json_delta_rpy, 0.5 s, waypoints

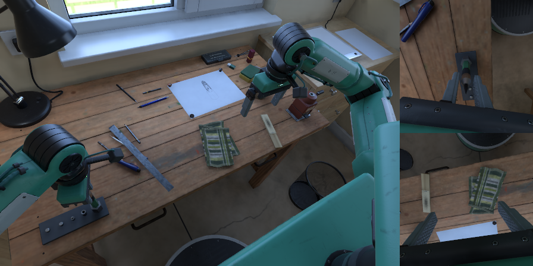R 441 -238 230, 0 0 -100, 0 100 0, 110. L 435 280 126, 0 0 -100, -96 28 0, 25. Base. Camera 158 205 699, 46 -39 -80, -48 -87 14

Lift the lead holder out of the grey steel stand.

{"right": {"position": {"x": -0.1, "y": -0.1, "z": -0.5}}, "left": {"position": {"x": 0.0, "y": -0.4, "z": -0.3}, "rotation": {"roll": 0.0, "pitch": 0.1, "yaw": 22.2}}, "base": {"forward": 0.2, "left": -0.2, "turn_left": 0.0}}
